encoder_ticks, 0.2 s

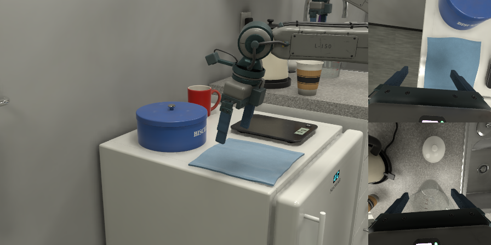R joints 48 0 68 0 -116 0, 724 -239 235, 0 0 -100, 0 -100 0, 110. L joints 27 45 56 44 -80 -22, 591 692 110, 21 1 -98, 3 -100 0, 110. Torso joints 919. Camera 160 1497 425, 55 -78 -31, -82 -58 -1
2591,2048,2820,2048,734,2048,110,2358,2566,2680,2547,1136,1795,110,919

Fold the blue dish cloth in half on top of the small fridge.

2592,2048,2819,2048,734,2048,110,2367,2555,2654,2538,1150,1782,70,919
